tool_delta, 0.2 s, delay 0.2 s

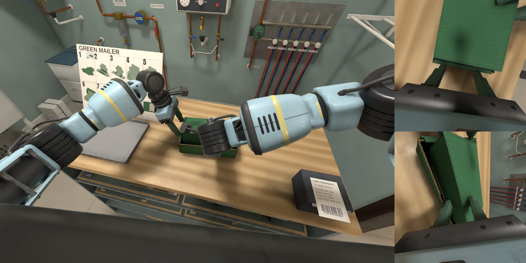R 58 451 373, 8 76 64, 9 -65 76, 42. L -71 475 449, 37 93 -5, -13 0 -99, 66. Base. Head 6 49. Camera 1414, 0 75 66, 100 0 0

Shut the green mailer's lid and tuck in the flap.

R501479496554500500530 L499500503500500500501 B500500500
